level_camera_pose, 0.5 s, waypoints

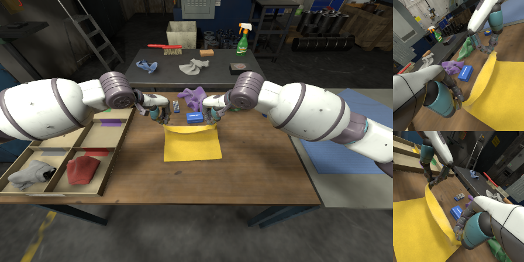R 66 484 452, 0 100 0, -58 0 82, 0, tips 21 58 149, 30 66 152, 6 66 151. L -153 485 457, 0 100 0, -55 0 -83, 0, tips 20 -57 150, 32 -68 154, 6 -62 151. Base. Head 0 50. Camera 1408, 0 77 64, 100 0 0
R517621363500600500442500582000t500500500i500500500m500500500 L462621364500600500445500417000t500500500i500500500m500500500 B500500500 E500500

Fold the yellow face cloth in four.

R518621362500600500442500581000t503514493i499488495m500499499 L463622362500600500446500416000t504483492i497516493m500502499 E499500
